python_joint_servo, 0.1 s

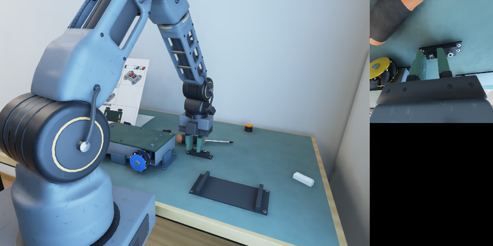R joints 17 32 111 0 37 -10, 467 -126 32, 0 0 -100, -13 -99 0, 24. Torso joints 516. Base. Camera -190 -256 362, 91 23 -35, 26 -97 3
arm.servo_j([0.299, 0.554, 1.943, 0.001, 0.647, -0.169])
arm.gripper.move(0.024)
torso.move(0.516)
base.move(0.000, 0.000, 0.000)

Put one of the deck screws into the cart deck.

arm.gripper.move(0.000)
